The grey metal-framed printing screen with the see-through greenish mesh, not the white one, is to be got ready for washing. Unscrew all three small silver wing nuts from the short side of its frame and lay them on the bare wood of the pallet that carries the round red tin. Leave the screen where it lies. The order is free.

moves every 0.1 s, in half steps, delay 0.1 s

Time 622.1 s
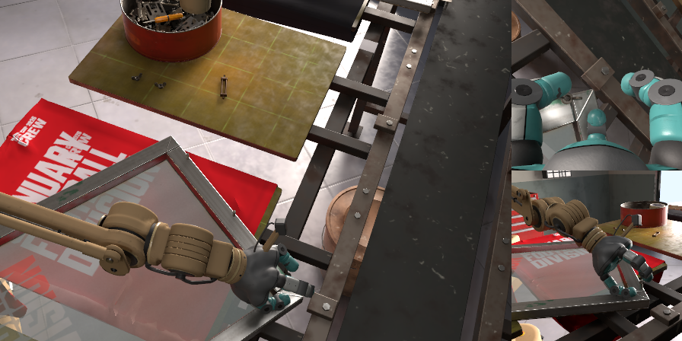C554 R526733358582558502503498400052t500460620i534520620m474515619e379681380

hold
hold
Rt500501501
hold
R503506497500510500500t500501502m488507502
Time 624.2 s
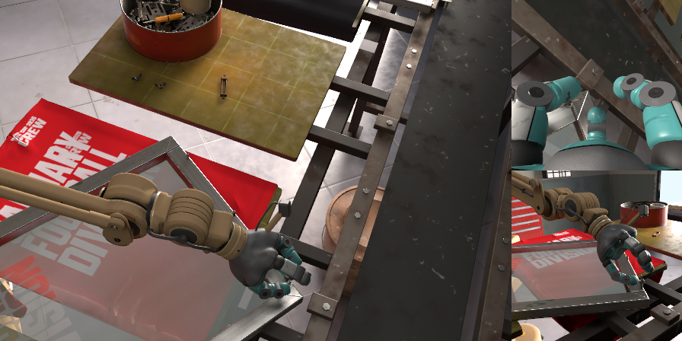C554 R526728361580556476482485403033t500473620i524514620m477513620e378675389

R492494517480530503500t500503499i496498498m504497498
R495498517480530506500t500506497i491495495m509495495
R496500518479530507500t500501500i498499500m501499500
R496502516480530509500t500503499i496498498m504498498
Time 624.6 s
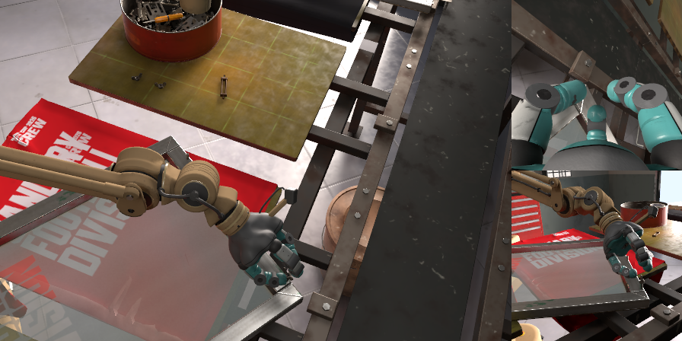C554 R525727364571553453464471412021t500478618i518510618m483510618e380679395

R495502517480530509500t500498502i503502502m497502502
R496506516482528510500t500501500i499500500m501499500
R497516511489518506500t500504498i495497497m505497497
R497526503t500499500i501501501m498501501
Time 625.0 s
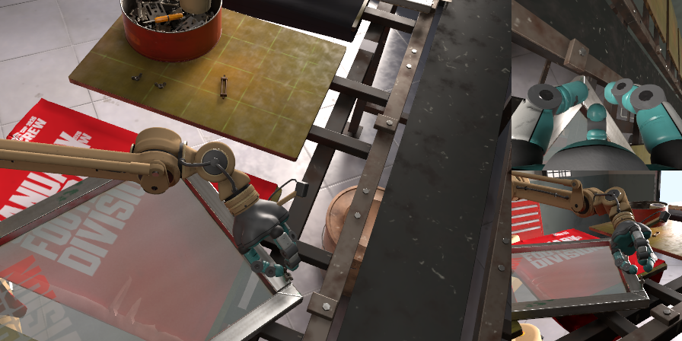C554 R524728367556551434450457424020t500479619i518510618m483510618e385694401

R496524499t500498501
R499520501t500497502
R500512503
R500506500
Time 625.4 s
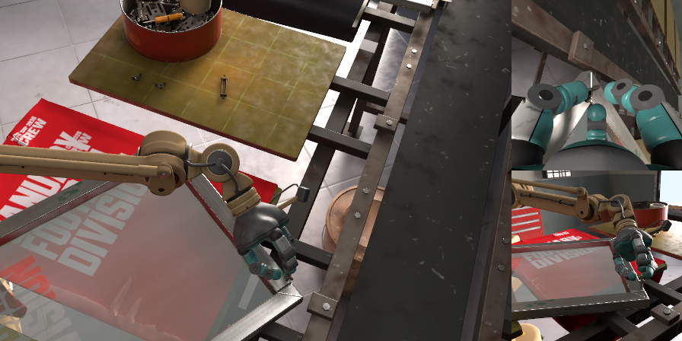C554 R523733367555550433449457426022t500478619i518511619m482510619e385695401

R499502499
hold
hold
hold
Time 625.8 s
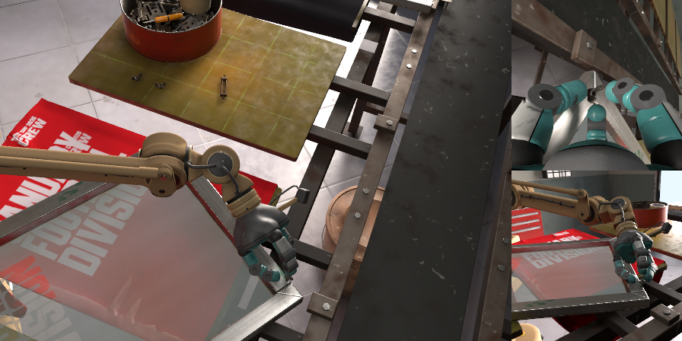C554 R524734367555550433449457426023t500477620i519511619m481511619e385696401

hold
R500500500500502500500
hold
R500500500
hold
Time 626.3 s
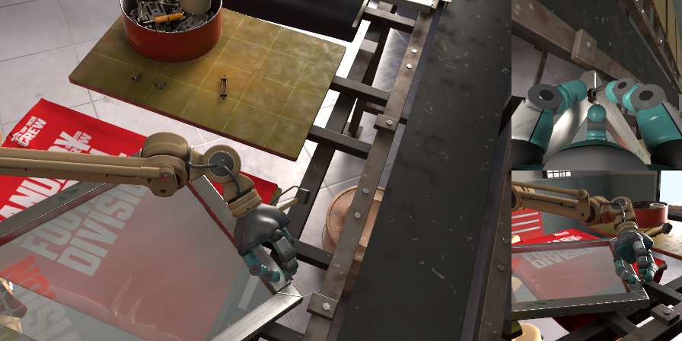C554 R524734367555550433448457426023t500477620i519511619m481511619e385697401

hold
Rt500511499m507496499
hold
Rt500511498
Rt500504500m507496498
Rt500505499m507496498
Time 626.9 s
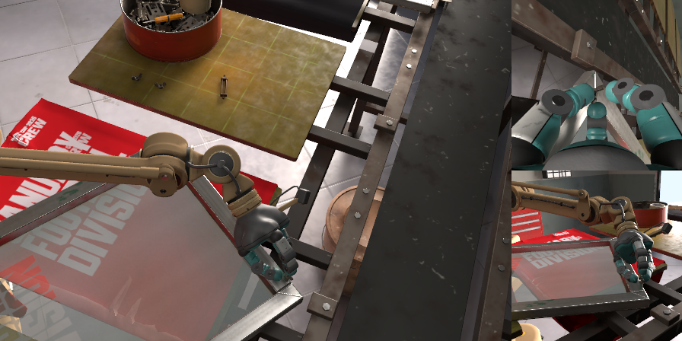C554 R524734367555550433448457426013t500487619i519511619m487508619e385698401

Rt500509496m506496497
Rt500511494m506496497
Rt500512493m506496497
Rt500509495
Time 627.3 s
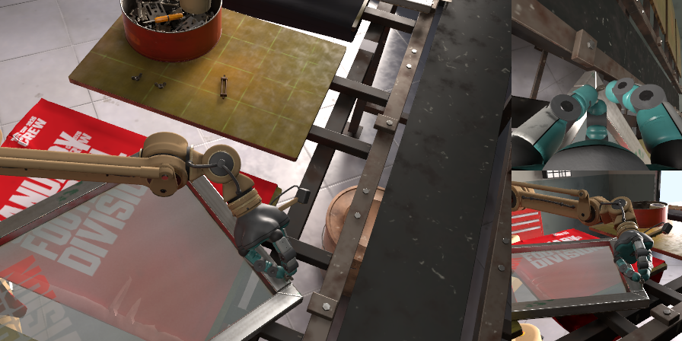C554 R524734367555550433448457426008t500490619i519511619m490506619e385697401

Rt500505497
Rt500501499
Rt500498500m506496496
R500500497500496500500t500496501
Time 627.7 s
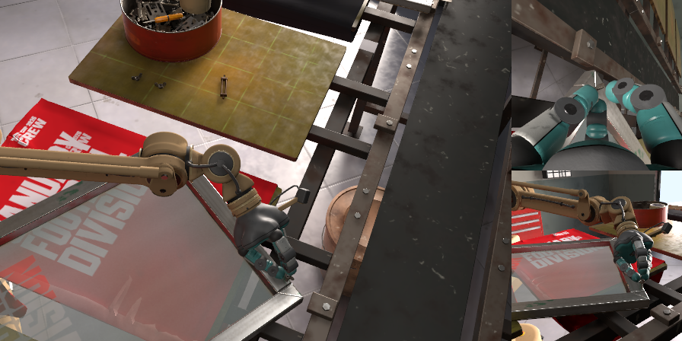C554 R523734367555550433448457426008t500489620i519511619m491505619e385697401

R500500497500484500500
R499500496500472500500t500501500m506496496
R496498496500464500500t500504499
R496498496501462501500t500506497m506497496
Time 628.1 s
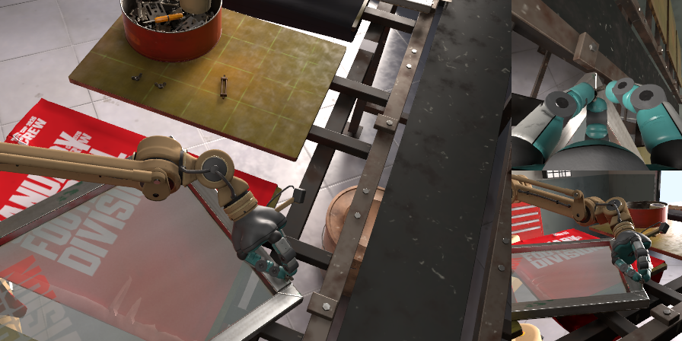C554 R523734367563550441459456420009t500486621i519511619m493504618e382684398

R497500494501462501500t500508496
R497500494500462500500t500509495m507496495
R497500494500462500500t500510494
R499498496500462500500
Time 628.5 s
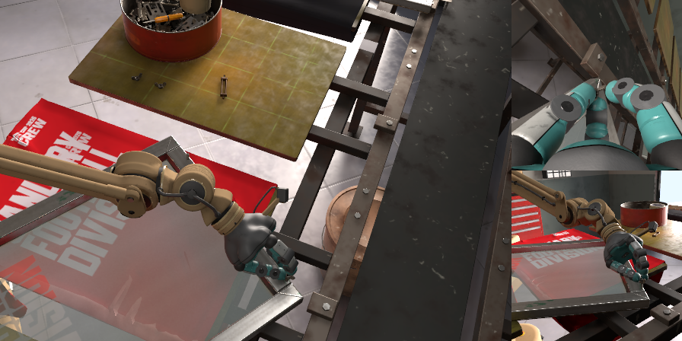C554 R523734366575550457479456412008t500487621i519511619m493504619e379676395

R498498493500462500500
R499498496500464500500t500501499m504498497
R499498496500478500500m506497496
Rt500502498
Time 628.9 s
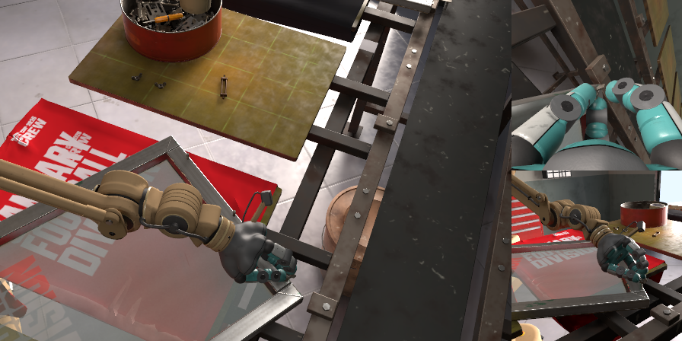C554 R522734366584550478503456410008t500487621i519511619m493504618e376672389

Rt500504496
Rt500507495
R500500500t500509494
R503500500
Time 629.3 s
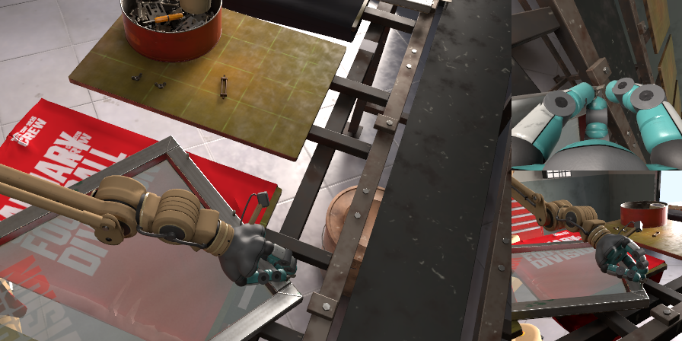C554 R522734365584550481506456410008t500486620i519511619m494503618e376671388

R504498501
R503498500
Rt500503500m504498497
Rt500509497
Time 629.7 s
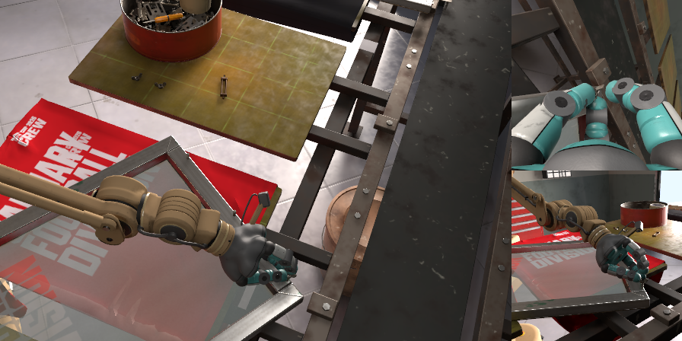C554 R523734365584550481506456410008t500486620i519511619m494504618e376672388

Rt500511495
Rt500517490m503498498
Rt500519487m502499498
Rt500519487
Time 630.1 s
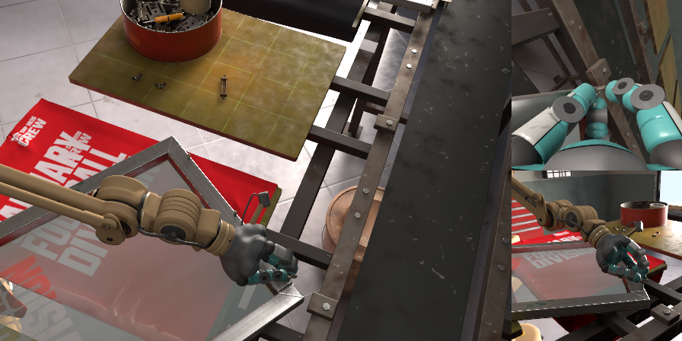C554 R523734365584550481506456410007t500488620i519511619m493504618e376672388

Rt500518487m505497496
hold
Rt500515489m508495494
hold
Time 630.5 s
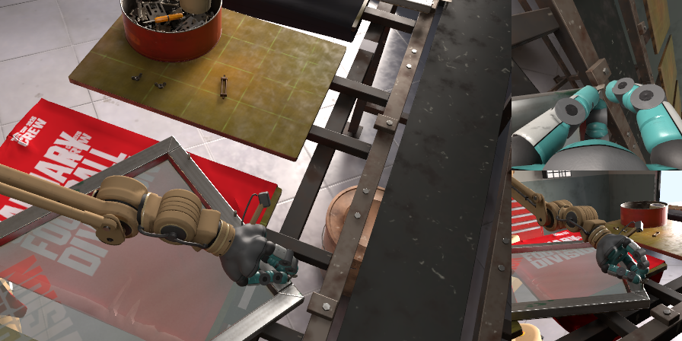C554 R523734365584550481506456410007t500491619i519511619m491505620e376672388

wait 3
R499500501
R496500501
R494500503
R494498503
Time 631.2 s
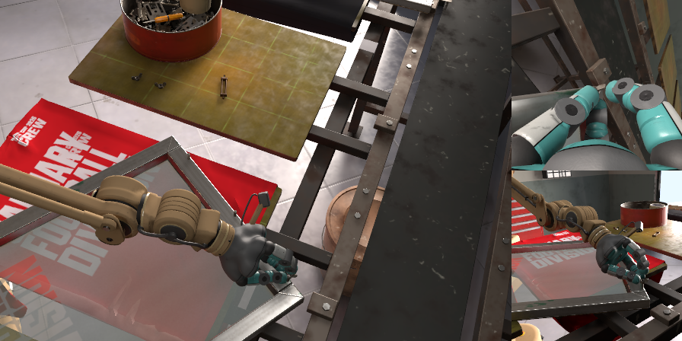C554 R522734365584550481506456410007t500491619i519511619m491505620e376671388

hold
hold
hold
Rt500499500m505497496
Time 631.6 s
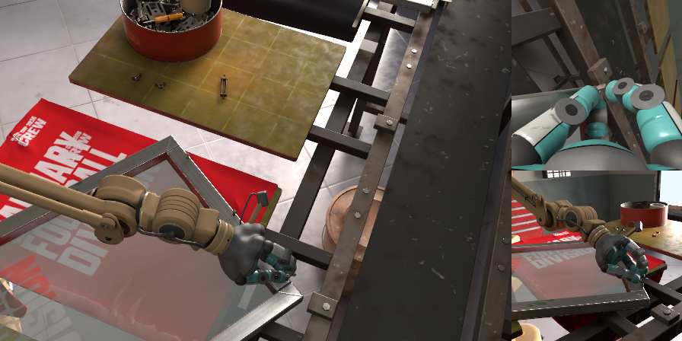C554 R522734366584550481506456410007t500491619i519511619m491505620e376671389

Rt500499500m499500500
hold
Rt500502499i501501500m498501501
Ri502501500m498501501
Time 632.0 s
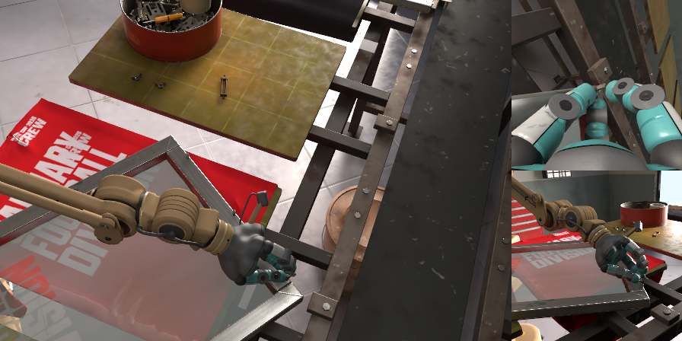C554 R522734366584550481506456410009t500487620i519511619m491505619e376671389

Rt500502500i502501500m497502502
Rt500497499i505503500m494504503
Rt500490498i506504500m490506501
Rt500489497m485508499
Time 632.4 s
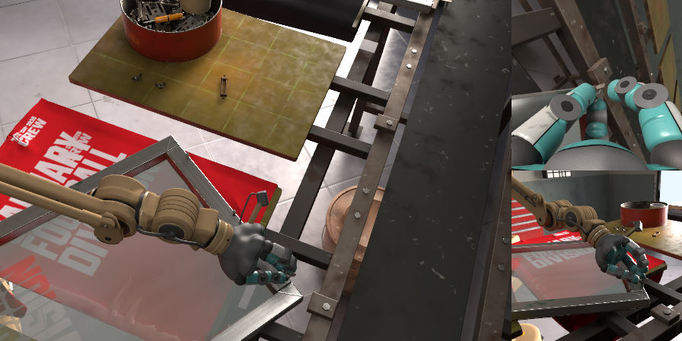C554 R522734366584550481506456410016t500486620i523513619m488507622e376671389

Rt500491499i503502501m490506499
Rt500497501i500500501m495503499
Rm500500499
Ri498499500m502499500
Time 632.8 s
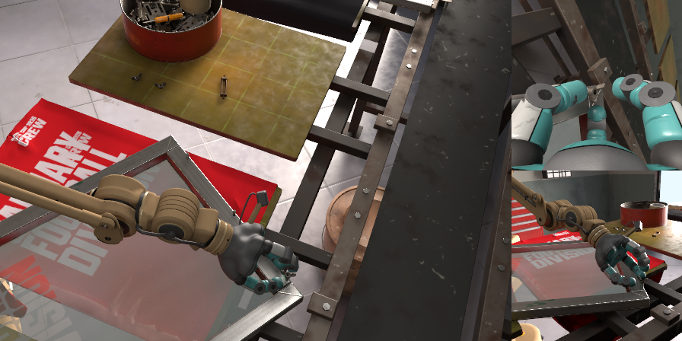C554 R522734366584550481506456410030t500478619i526515620m480512620e376671389

Rt500501500i497498500
hold
Ri497498500
Ri497498500
Ri497498500
Ri497498500
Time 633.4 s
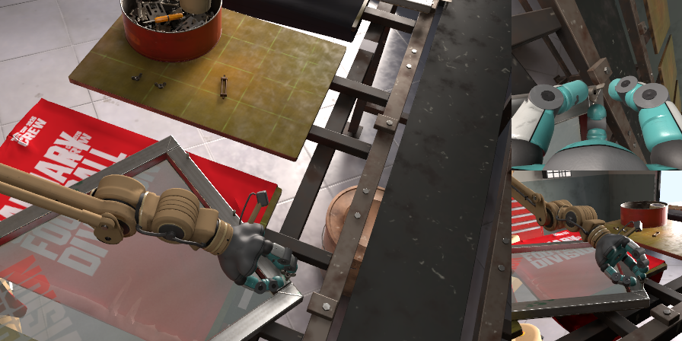C554 R522734366584550481506456410024t500478620i521512620m481511620e376671389

hold
hold
R501500499
R506500497
hold
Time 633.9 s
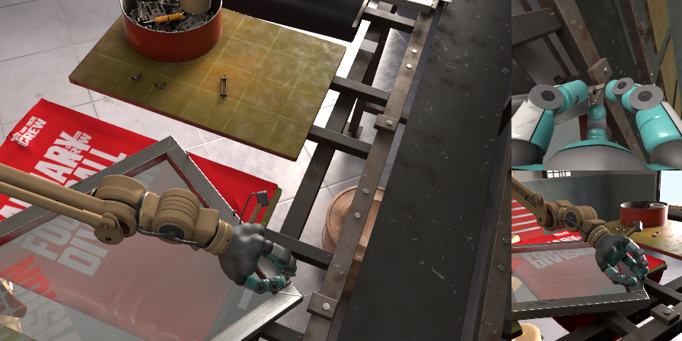C554 R522734366584550481506456410023t500478620i519511620m481511620e376672388

hold
hold
Rt500506500m507496499
R500498500t500511499
Rt500511498m507496498
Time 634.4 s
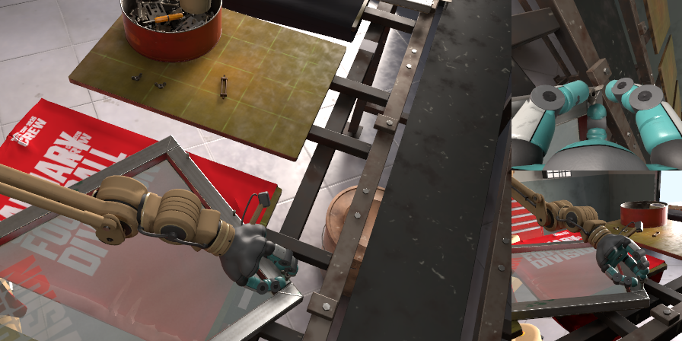C554 R523734365584550481506456410017t500483620i519511620m485509620e376672388

Rt500511497m507496498
Rt500505499m507496498
Rt500507497m506496497
Rt500512493m506496497
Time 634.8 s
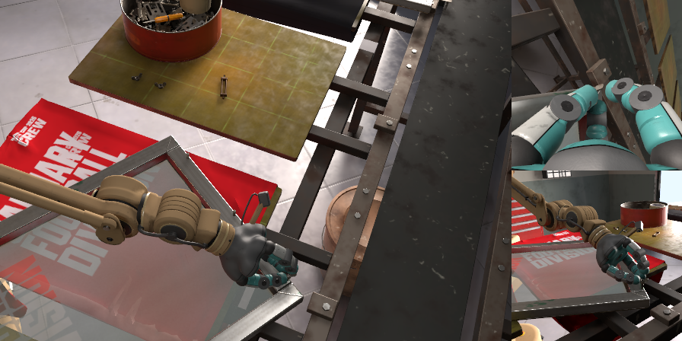C554 R522734366584550481506456410009t500490619i519511620m489506620e376672388

Rt500515490m506496497
hold
Rt500509494m506496497
Rt500503498
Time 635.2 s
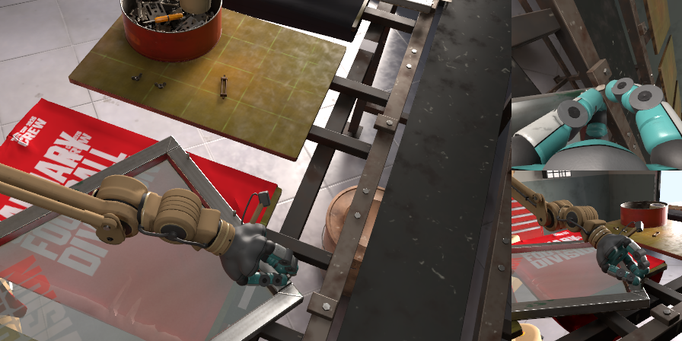C554 R523734366584550481506456410007t500496616i519511620m487508622e376672388

hold
hold
hold
hold
R500500497501484501500
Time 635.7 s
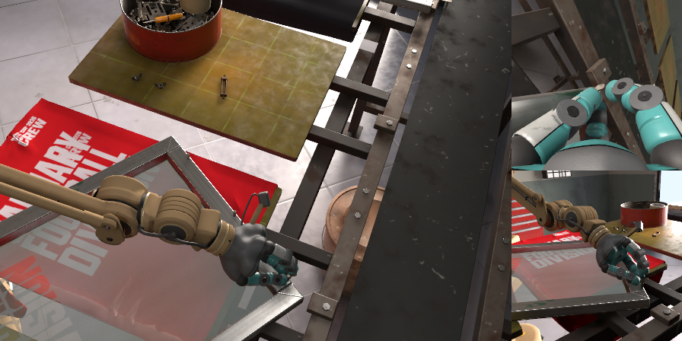C554 R523734365584550481506456410008t500494617i519511620m488507622e376672388

R499500496501470501500
R500500494501464499500
R500500494501462499500
R500500494500462500500
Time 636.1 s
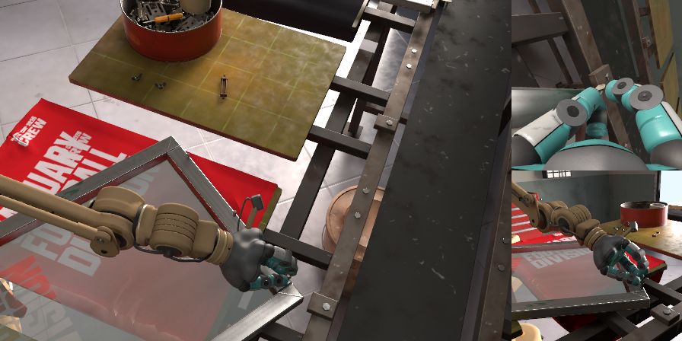C554 R522734365586550498524457413007t500494617i519511620m488507621e376673383

R500500494500462500500
R501498496500462500500
R503498494501462499500
R503500497501462499500
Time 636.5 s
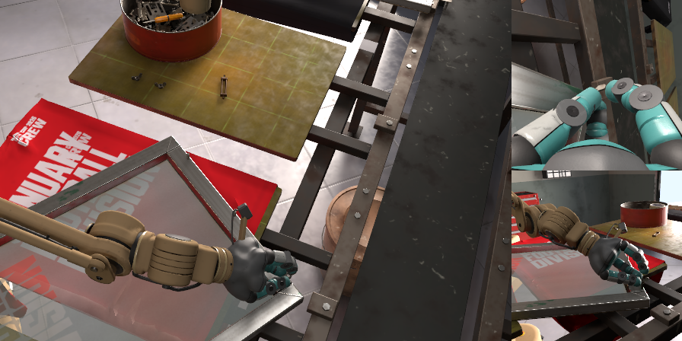C554 R522734364584551518543456421007t500494617i519511620m488507621e376676379

R503500497500462500500
R503500497500462500500
R503500497503464500500
R501500499503476500500
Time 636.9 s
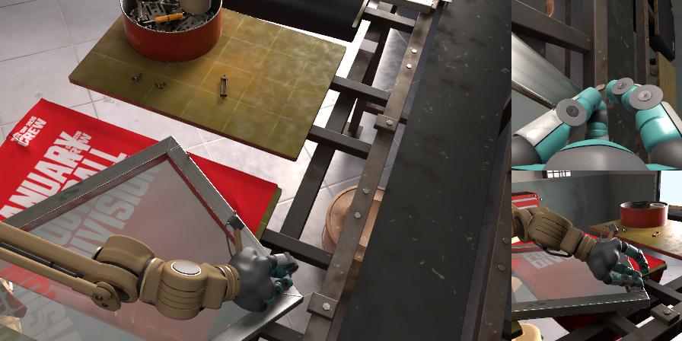C554 R523734363575551542565456437007t500494617i519511620m488507621e380693371

hold
hold
hold
hold
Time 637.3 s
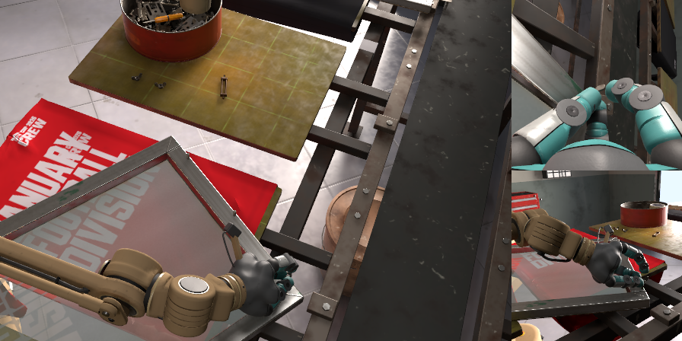C554 R523734363572550548569457442007t500494617i519511620m488507621e381697371

R500496503
hold
R500494503
R500492503
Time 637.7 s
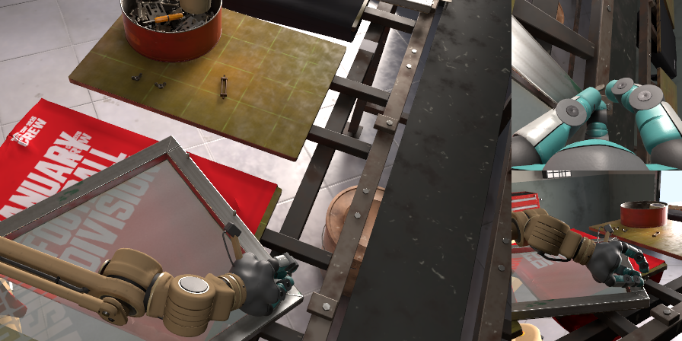C554 R523734363572550548569457442008t500494617i519511620m488507621e381697371

hold
hold
hold
hold
hold
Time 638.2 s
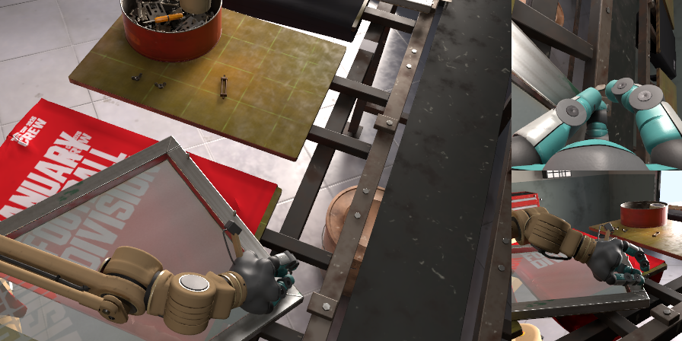C554 R523733363572550548569457442007t500494617i519511620m488507621e381697371

hold
R499498496
hold
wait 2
R499492501
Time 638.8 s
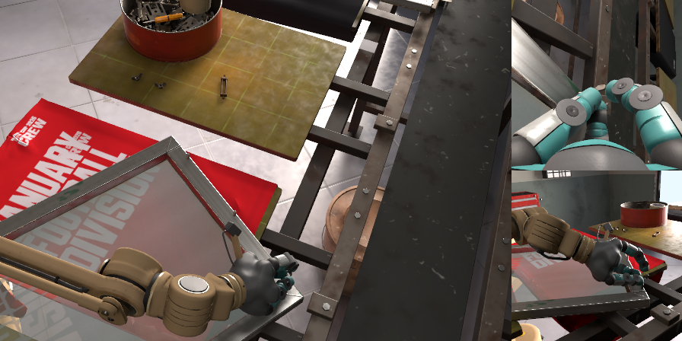C554 R523733363572550548569457442007t500494617i519511620m488507621e381697370

R499484501
R494476503
R487474507
R471476516499498501500
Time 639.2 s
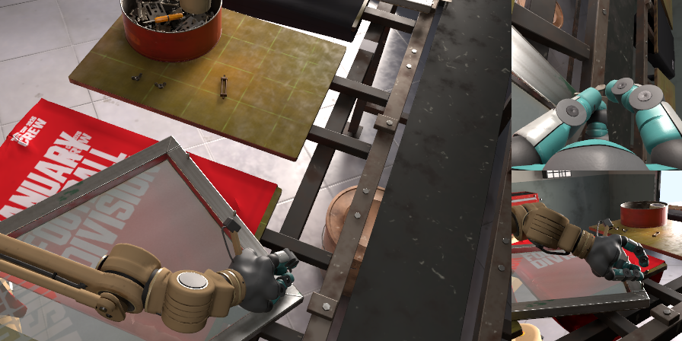C554 R522729363572550548569457442007t500494617i519511620m488507621e380691371

R454478525
R440482539499496501500
R433488555497496503500
R435492571496496504500
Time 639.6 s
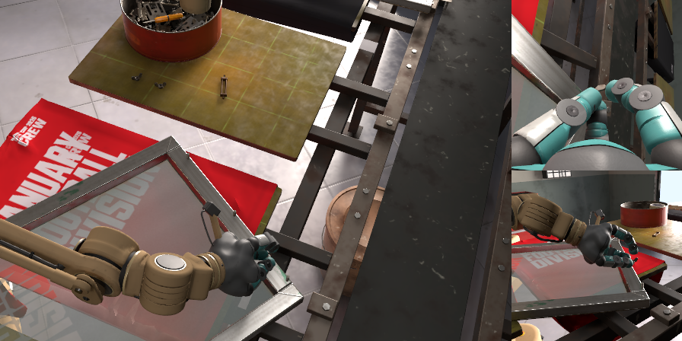C554 R510725371570551549571457444007t500494617i519511620m488507621e372670375

R442494583496494504500
R448496589497494506500
R452498593497494506500
R455498593496492504500
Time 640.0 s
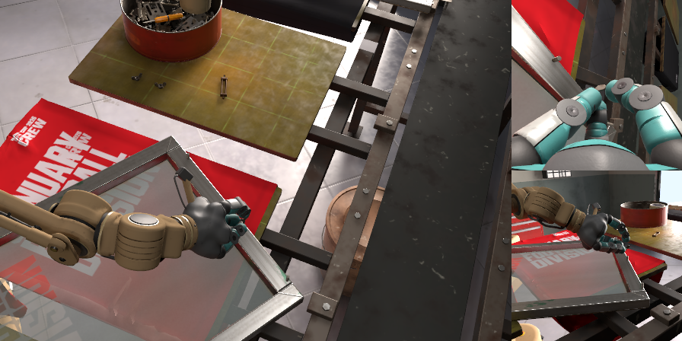C554 R500725387568554550573458447007t500494617i519511620m488507621e366659381

R458500593496492504500
R459500594497494506500
R461500596497494506500
R464502596496494504500
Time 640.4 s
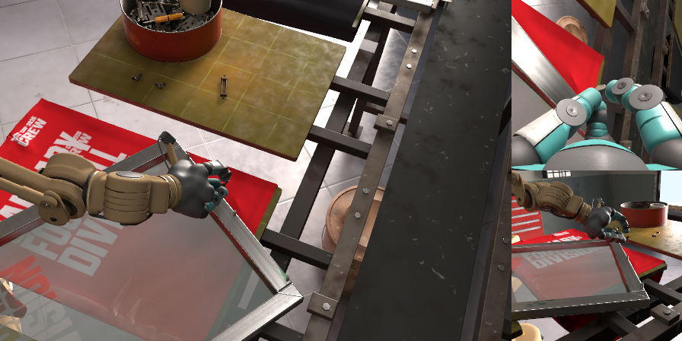C554 R490725409563558552577459452007t500494617i519511620m488507621e359649392

R464502596496494504500
R464502596497494503500
R465502597499494504500
R468502597497494506500
